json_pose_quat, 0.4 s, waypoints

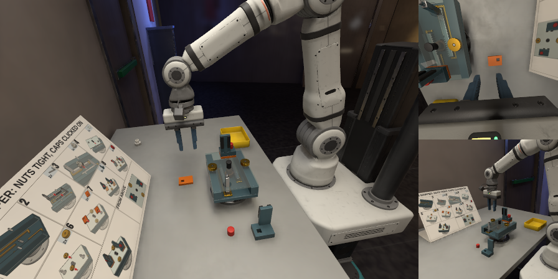R 493 -22 147, 0 0 -100, 100 -1 0, 32. Base. Camera 481 508 474, -9 -86 -51, -99 14 -6
{"arm": {"position": [0.493, -0.022, 0.147], "rotation": [0.002, -0.709, -0.705, 0.000], "gripper": 0.032}, "base": [0.000, 0.000, 0.000]}

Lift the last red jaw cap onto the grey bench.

{"arm": {"position": [0.429, -0.022, 0.208], "rotation": [0.004, -0.709, -0.705, 0.002]}}
